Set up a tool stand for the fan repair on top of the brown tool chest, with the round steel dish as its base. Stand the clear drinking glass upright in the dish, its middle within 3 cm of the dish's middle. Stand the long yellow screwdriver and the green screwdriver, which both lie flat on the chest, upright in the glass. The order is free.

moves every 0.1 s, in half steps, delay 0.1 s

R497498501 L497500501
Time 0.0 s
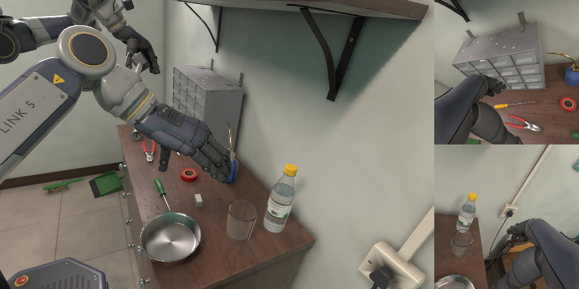C529 R496564339519597516598483487096t515488623i521606624m504606625r487607622l472604602e435557270 L446548442514598484442495419096t515512623i521394624m504394625r487393622l472396602e382521489

R507502505498496499500
R519508512494488498500
R534514523491480496500
R547518532487472495500
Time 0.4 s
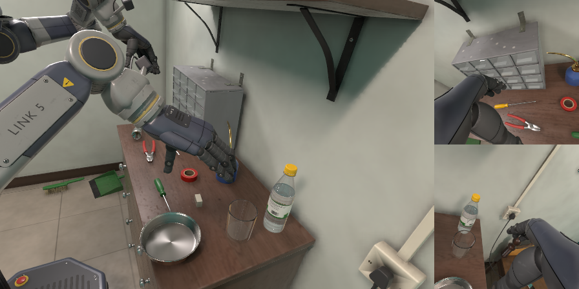C529 R499565340519597514598482493096t515488623i521606624m504606625r487607622l472604602e436557270 L446548442514598484442495419096t515512623i521394624m504394625r487393622l472396602e382521489

R553522535484468496500e524494516
R550522536484468496500e525492517
R547522534485466494500e523494518
R542522535487466495500e521496517
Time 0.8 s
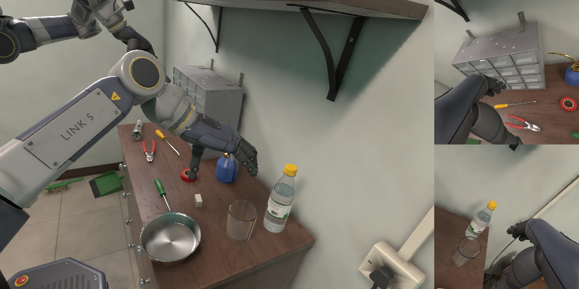C529 R512571349519598506595480523096t515488623i521606624m504606625r487607622l472604602e442556275 L446548442514598484442495419096t515512623i521394624m504394625r487393622l472396602e382521489

R537522532487466495500e519496516
R528522531485466494500e519496516
R523522529485468494500e517496516
R518522529485468494500e517496516
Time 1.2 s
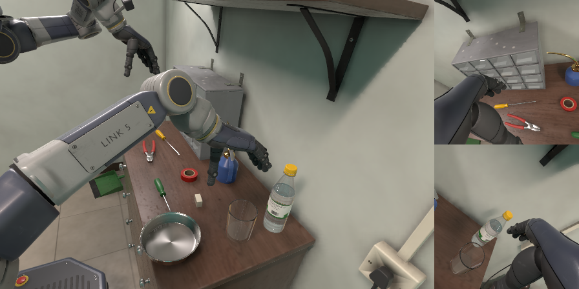C529 R519576355521598501587480546096t515488623i521606624m504606625r487607622l472604602e445555278 L446548442514598484442495419096t515512623i521394624m504394625r487393622l472396602e382521489

R511522526485466494500e513498512
R505524526485466494500e511498511
R499522523487468495500
R493522523487468495500
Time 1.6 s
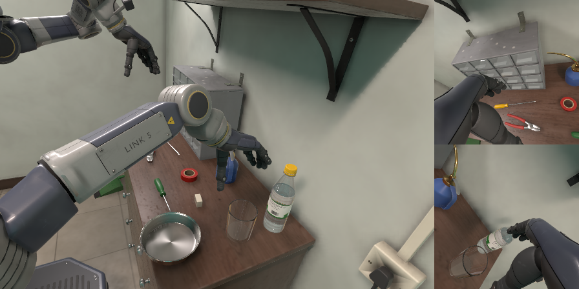C529 R522582361526596496569485571096t515488623i521606624m504606625r487607622l472604602e449554281 L446548442514598484442495419096t515512623i521394624m504394625r487393622l472396602e382521489

R487524521485466494500
R481524520484466496500
R482528518484468496500
R486534514487468495500
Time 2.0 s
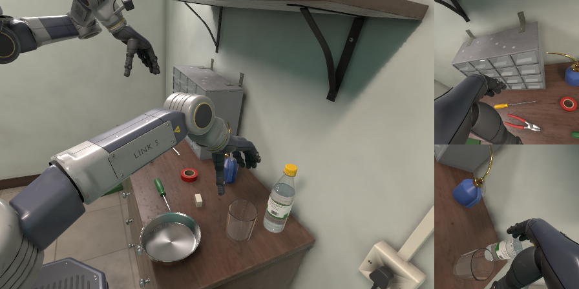C529 R519588365532595492548492587096t515488623i521606624m504606625r487607622l472604602e450554282 L446548442514598484442495419096t515512623i521394624m504394625r487393622l472396602e382521489

R492544510489470495500e502506505
R503550503488474497500 L496498498
R508548501490480498500
R509540499494488498500
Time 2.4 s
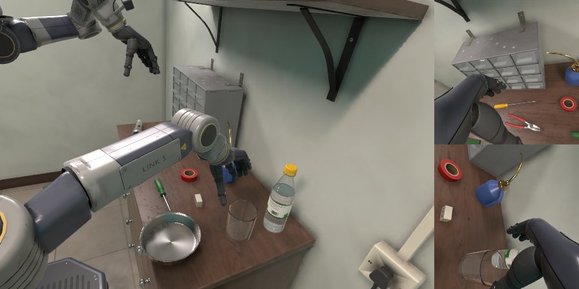C529 R520599367536593490529499596096t515488623i521606624m504606625r487607622l472604602e450556284 L446548442514598484442495419096t515512623i521394624m504394625r487393622l472396602e382521489

R505524498496494498500
R501508498
hold
hold
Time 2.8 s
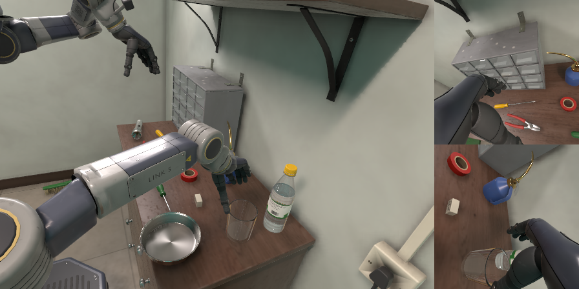C529 R521602366536593490527500596096t515488623i521606624m504606625r487607622l472604602e450558285 L446548442514598484442495419096t515512623i521394624m504394625r487393622l472396602e382521489

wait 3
R496496500
hold
hold
R498500499t500501500i500499500m500499500r500499500
R503512497501498498500t500503501i500498501r500497500l500498501
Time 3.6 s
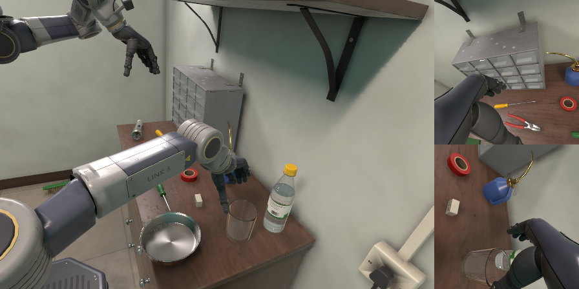C529 R521602366536593490527500596096t515488623i521606624m504606625r487607622l472604602e450558285 L446548442514598484442495419096t515512623i521394624m504394625r487393622l472396602e382521489

R510528496t500515503i500492502m500494500
R516538493t500501500i500499500m500498500
R518542494i500501500
R518542494e502514512
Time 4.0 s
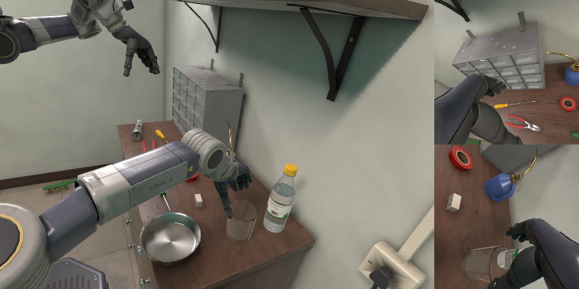C529 R524609365537592490526500597092t515495625i521601625m504603625r488604622l472602603e450562287 L446548442514598484442495419096t515512623i521394624m504394625r487393622l472396602e382521489

R516540493
R511532494t500499500
R508522497
R503510499
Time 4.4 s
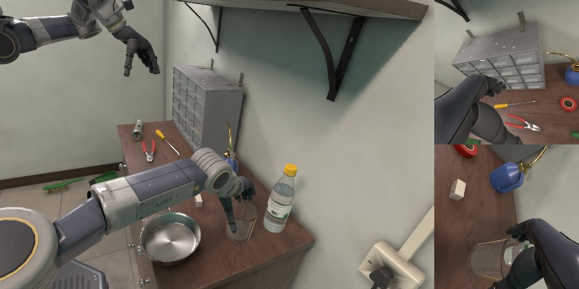C529 R528617364537592490526500597096t515490624i521603625m504603625r488604622l472602603e450565289 L446548442514598484442495419096t515512623i521394624m504394625r487393622l472396602e382521489

hold
hold
Rt500507501i500497500m500496500r500496500l500499501
R498498499t500514501i500489500m500488500r500488500l500493503
Rt500513500i500488500m500488500r500488500
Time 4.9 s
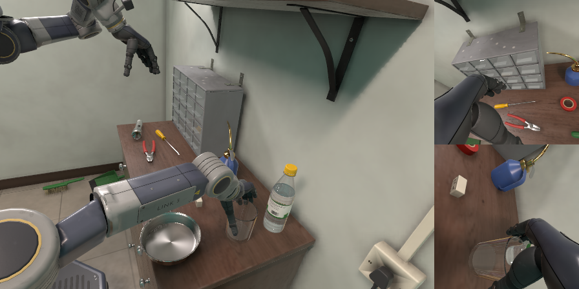C529 R528618364537592490526500597091t515494624i521600626m504601625r488601622l472602604e450565289 L446548442514598484442495419096t515512623i521394624m504394625r487393622l472396602e382521489

Rt500510500i500489500m500488500r500488500l501494503
Rt500499500i500499500m500499500r500494500l501493503
Rt500508501i500497501m500499500
Rt500520500i500492501m500496500
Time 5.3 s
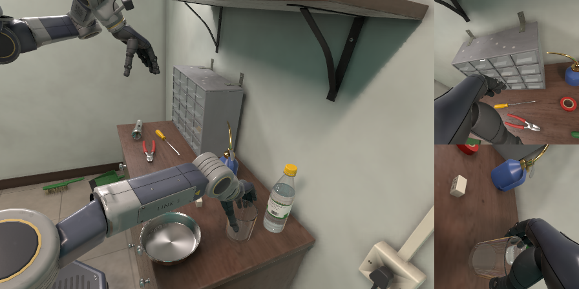C529 R528618364537592490526500597074t515502625i521590626m504592625r488588622l473592608e450565289 L446548442514598484442495419096t515512623i521394624m504394625r487393622l472396602e382521489

Rt501527498i500488500m500494499r500500499
Rt501525498m500493500r500496500
Ri499487499m500491499l500499500
Rt500524498l500498500
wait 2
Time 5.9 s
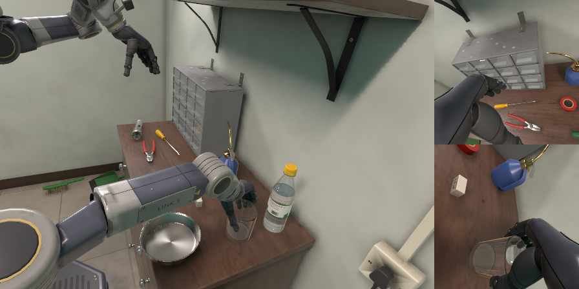C529 R528618364537592490526500597069t516506625i521588626m504591625r487588622l473587609e450565289 L446548442514598484442495419096t515512623i521394624m504394625r487393622l472396602e382521489

R497476501
R496450500
R484432496500498500500e503466482
R467426491500492500500
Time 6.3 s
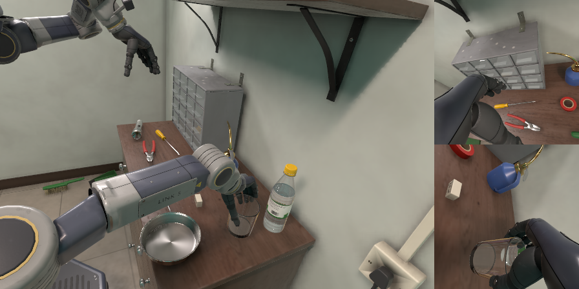C529 R527609364537592491525500597068t516506625i521588625m503591625r487588622l473587609e450561287 L446548442514598484442495419096t515512623i521394624m504394625r487393622l472396602e382521489

R440444482500488500500
R417470475500484500500
R406488470500480500500e445510449
R403498469500478500500t498524497i500489500m501492500e438510451
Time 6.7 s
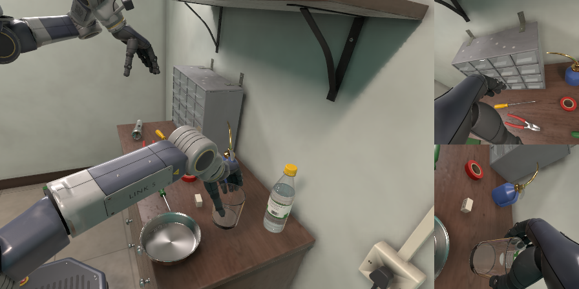C529 R511602359538592495513500599068t516506625i521588625m503591625r487588622l473587609e441560276 L446548442514598484442495419096t515512623i521394624m504394625r487393622l472396602e382521489

R402502471500478500500e434512456
R404502471499480502500e434512460
R415502476499482502500e441510469
R428500479500484500500e447508476
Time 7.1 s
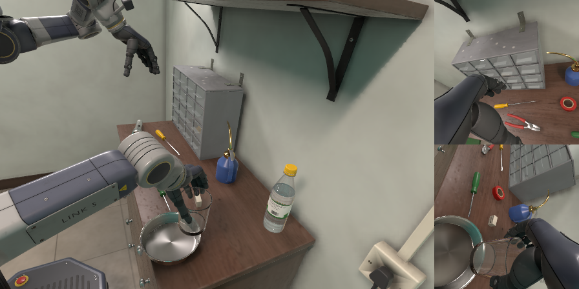C529 R491602352539592501498500600068t516506625i521588625m504591625r487589622l473587609e426563267 L446548442514598484442495419096t515512623i521394624m504394625r487393622l472396602e382521489

R446500484500488500500e461504484
R461500489499492502500
R480500496
R494498500
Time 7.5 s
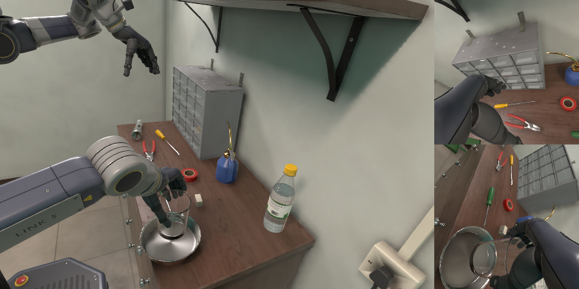C529 R482602350538592503491500600068t516506625i521588625m504591625r487589622l473587609e419564264 L446548442514598484442495419096t515512623i521394624m504394625r487393622l472396602e382521489

hold
hold
R496516500
R494536500
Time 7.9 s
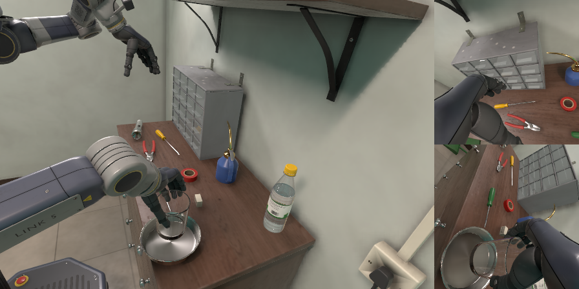C529 R482604350538592503491500600068t516506625i521588625m504591625r487589622l473587609e419565264 L446548442514598484442495419096t515512623i521394624m504394625r487393622l472396602e382521489

R494544500
R496542498
R496530498
R496518500
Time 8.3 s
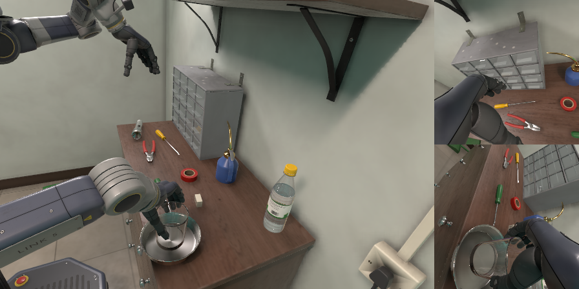C529 R482613349538592503492500600068t516506625i521588625m504591625r487589622l473587609e416570266 L446548442514598484442495419096t515512623i521394624m504394625r487393622l472396602e382521489

R497508501
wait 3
Rt499512500i499494500m501496500r501498500
R497500501t501500500i500500501m500499500r500500501
Rt500499500i500502500m500502500r500502500l500502500
Rt500498500i500503500m500503500r500503500l500503500
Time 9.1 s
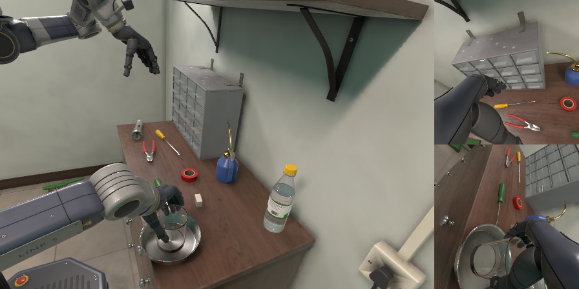C529 R482615350538592503492500600071t515504625i521589626m504592625r487590622l473588609e415570266 L446548442514598484442495419096t515512623i521394624m504394625r487393622l472396602e382521489

R498500499t500497500i500504500m500504500r500504500l501501500
Rt500492500i500508500m500507500r500508500l500509496
Rt500490500i500509500m500507500r500509500l499510496
Rt500493500m500504500l499509496
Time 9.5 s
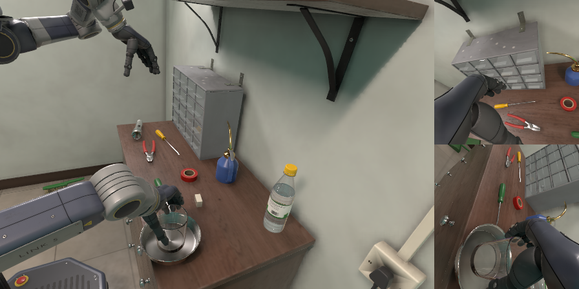C529 R482615350538592503491500600088t515496625i521598626m504599625r487598622l473597606e415570266 L446548442514598484442495419096t515512623i521394624m504394625r487393622l472396602e382521489

hold
hold
hold
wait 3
R492486499e502488494
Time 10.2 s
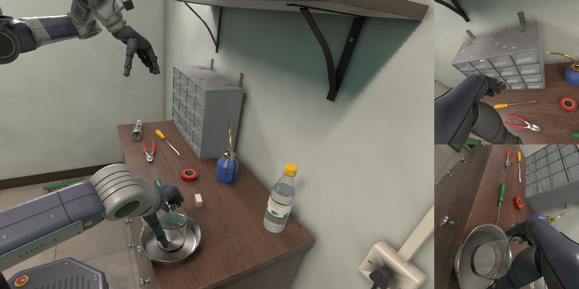C529 R482615350538592503492500600092t515493625i521600626m504601625r487601622l473598606e415570266 L446548442514598484442495419096t515512623i521394624m504394625r487393622l472396602e382521489

R483464499
R476442501500502500500
R471426503500506500500
R479424520502510501500
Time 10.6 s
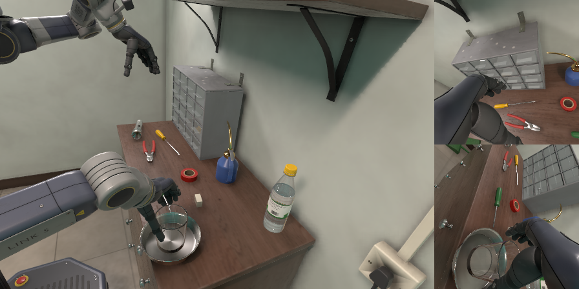C529 R478605350538592503493500600092t515493625i521600626m504601625r487601622l473598606e415565263 L446548442514598484442495419096t515512623i521394624m504394625r487393622l472396602e382521489

R501436550501516503500e566468512
R527458576501522503500e601470533
R545480592501526503500
R551494597501528503500 L499500502
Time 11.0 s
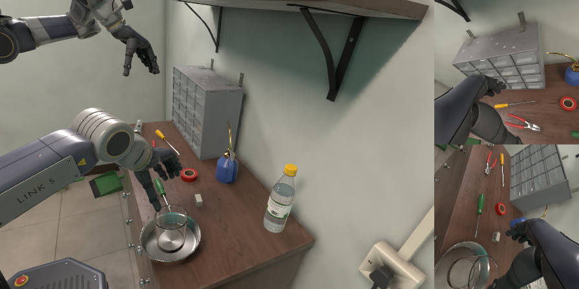C529 R479594359537593499504499600092t515493625i521600626m504601625r487601622l473598606e428560266 L446548442514598484442495419096t515512623i521394624m504394625r487393622l472396602e382521489

R549496598504528502500
R542498599504530502500
R533504600501534503500
R519510596501536503500
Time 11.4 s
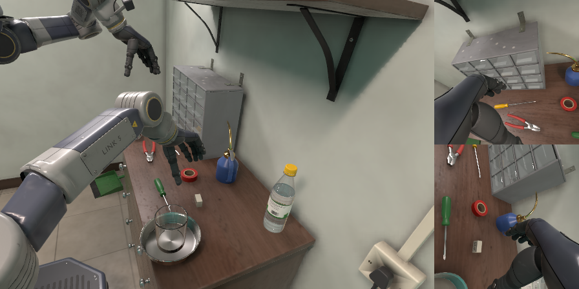C529 R491593384533594491529499596092t515493625i521600626m504601625r487601622l473598605e454560291 L446548442514598484442495419096t515512623i521394624m504394625r487393622l472396602e382521489

R501516587504538502500e546506599
R483520573504538502500
R465526559503538503500
R447532545503538503500
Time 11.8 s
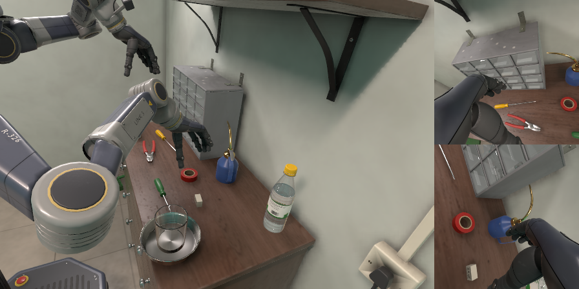C529 R490597402527595484555498583092t515493625i521600626m504601625r487601622l473599605e462562312 L446548442514598484442495419096t515512623i521394624m504394625r487393622l472396602e382521489

R430534534501538503500
R419540523501538503500e495528569
R412548514503536503500e488534562
R425558504503532503500e478542547
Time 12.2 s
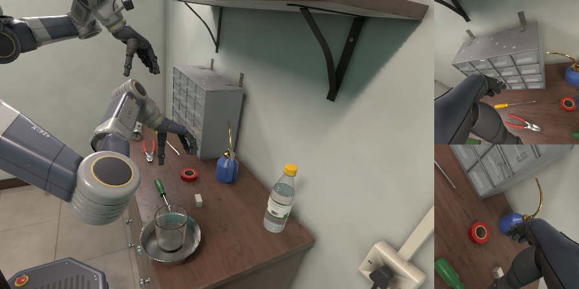C529 R474606408519596479577499564092t515493625i521600626m504601625r487601622l473599605e460569327 L446548442514598484442495419096t515512623i521394624m504394625r487393622l472396602e382521489

R450566497501528503500e474542531
R471562490501522503500e477534514
R489550489501514503500e484524502
R499530493499508502500
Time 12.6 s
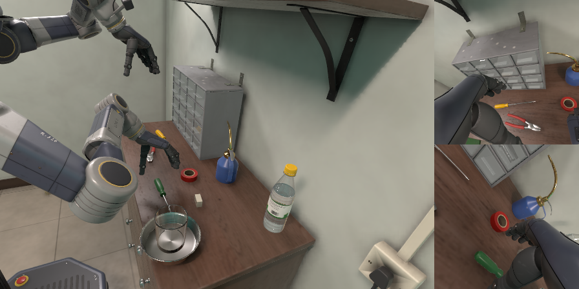C529 R464619408513597478588500548092t515493625i521600626m504601625r487601622l473599605e455577331 L446548442514598484442495419096t515512623i521394624m504394625r487393622l472396602e382521489

R500512496
hold
R498498499
hold
R500506496t500507500i500493500m500492500r500493500l500492503
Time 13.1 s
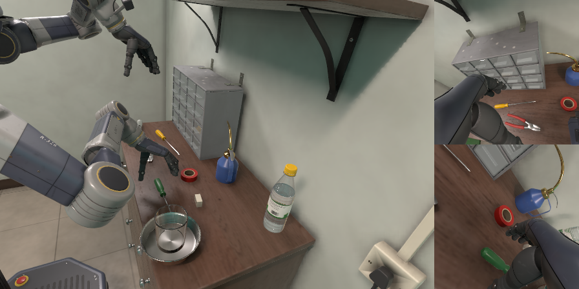C529 R464622407511597477589500546092t515493625i521600626m504601625r487601622l473599605e455578331 L446548442514598484442495419096t515512623i521394624m504394625r487393622l472396602e382521489

R503518493t500511500i500489500m500488500r500489500l500489504
R506528490t500510500m500488500r500489500l500488503
R505530487501500498500t500509499i500491499m500488500r500489500l499490500
R504526491t500510500i500491500m500488500r500489500l499495499
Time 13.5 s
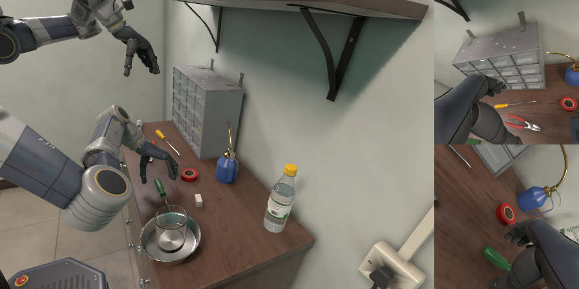C529 R465627406512597477589500546069t515504625i521589626m504588626r487589622l473584611e454580328 L446548442514598484442495419096t515512623i521394624m504394625r487393622l472396602e382521489

R500522496t500510500i500489500m500495500r500490500
R499514497t500504500i500495500m500495500r500495500
Rt500503500i500496500r500497500
Rt500499500i500499500m500499500
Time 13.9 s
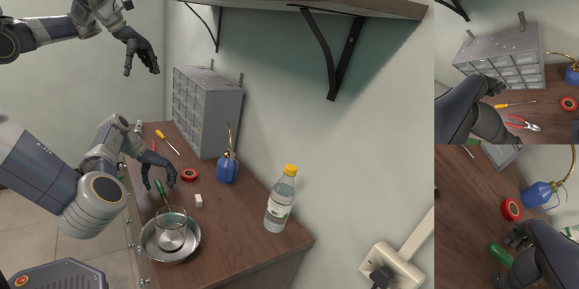C529 R466631405512597477589500546050t515514625i521579626m504579626r488579622l472580609e453581327 L446548442514598484442495419096t515512623i521394624m504394625r487393622l472396602e382521489

Rt500507499i500495499m500498499
Rt500502500i500499500m500500499
Rt500505500i500498500m500498500
R498502499502500501500t500499500i500502500m500501500
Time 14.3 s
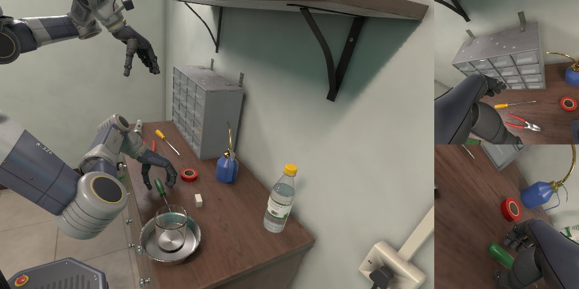C529 R466631405512597477589500546044t515517624i521575625m504577625r488578622l472580609e453581327 L446548442514598484442495419096t515512623i521394624m504394625r487393622l472396602e382521489

hold
R499500497499502502500m500501500
hold
R498500499500500500500
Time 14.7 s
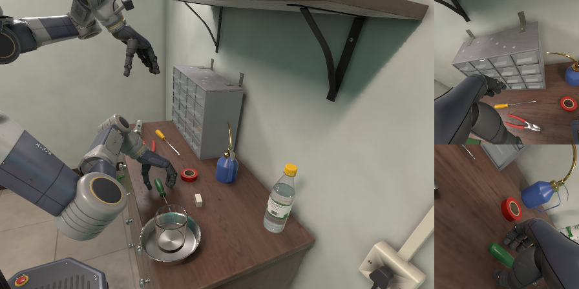C529 R466631405511597477589500545045t515517624i521577625m504578625r488578622l472580609e452581327 L446548442514598484442495419096t515512623i521394624m504394625r487393622l472396602e382521489

hold
Rt500508500i500492500m500492500r500491500l500492500
Rt500512500i500489500m500488500r500487500l500488500
Rt500511500i500488500m500488500r500487499l500489500
R499500497t500510500i500488500m500488500r500488499l500488500
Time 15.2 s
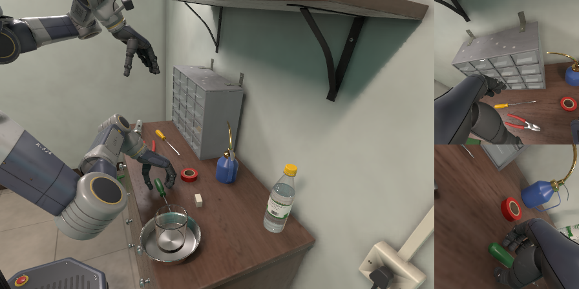C529 R466631405511597477589500545029t515525624i521569625m504568625r487568622l472571609e452581327 L446548442514598484442495419096t515512623i521394624m504394625r487393622l472396602e382521489

Rt500510500i500490500m500495500r500494500l500494500
Rt500499500i500499500m500499500r500496500l500494500
Rt501512496i500495497m500498498
Rt502524490i499488495m501494497
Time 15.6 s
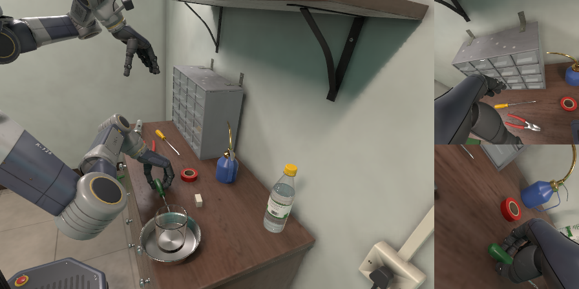C529 R466631405511597477589500545020t515528625i521564626m504563626r487559622l472562609e452581327 L446548442514598484442495419096t515512623i521394624m504394625r487393622l472396602e382521489

Rt504532485i499483493m501491496
Rt503530487r501495498
Ri499481493m500490496
hold
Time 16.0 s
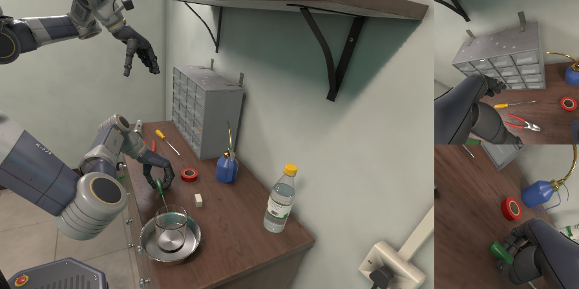C529 R466631405511597477589500545016t516532623i521564625m504563625r488558621l472560609e452581327 L446548442514598484442495419096t515512623i521394624m504394625r487393622l472396602e382521489

Rr500497499
hold
hold
R499476497e509486499
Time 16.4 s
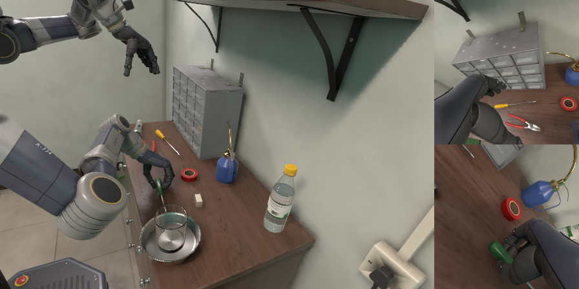C529 R466631405511597477589500545016t516532623i520564625m504562624r488557621l472560609e452581327 L446548442514598484442495419096t515512623i521394624m504394625r487393622l472396602e382521489

R500448496502498501500e515478495
R507424488507494503500t501529487i500480493m501491497l501498500e516476476
R514412477514492508500e515476452
R523408466521488511500e506478427
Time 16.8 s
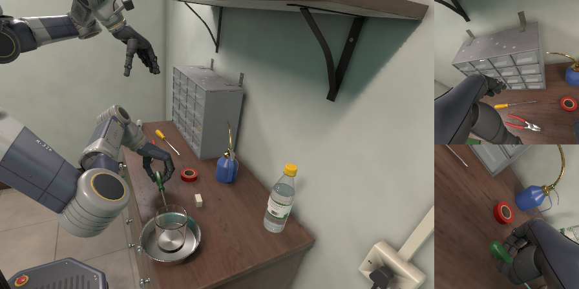C529 R467619403510598481588500548015t516533623i520564625m504562625r488555620l472559609e456576322 L446548442514598484442495419096t515512623i521394624m504394625r487393622l472396602e382521489

R526410459524482514500e494482409
R526416452526480515500e480486406
R522422451528482516500e472492411
R519428449528482516500e462498418
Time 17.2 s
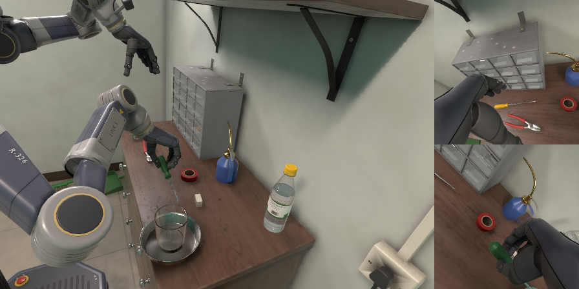C529 R472600395500600501581499559015t516533623i520563625m504562625r488555620l473558609e452573301 L446548442514598484442495419096t515512623i521394624m504394625r487393622l472396602e382521489

R515434448528480516500e456502428
R509442445528480516500e452506437
R506450444528482516500
R501454440527482518500
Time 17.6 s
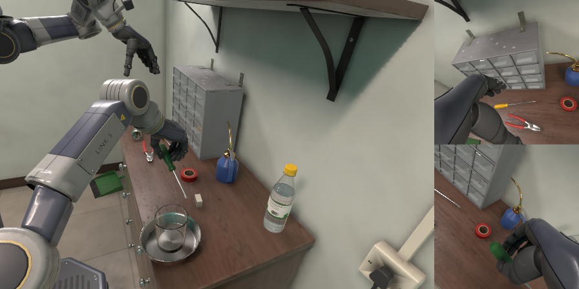C529 R475587385489598519573495569015t516533623i520563625m504562625r488555620l473558609e444574289 L446548442514598484442495419096t515512623i521394624m504394625r487393622l472396602e382521489

R495460438527480518500
R492468436528480516500t501529488r500499500
R488474435526480515500
R483480430526480515500
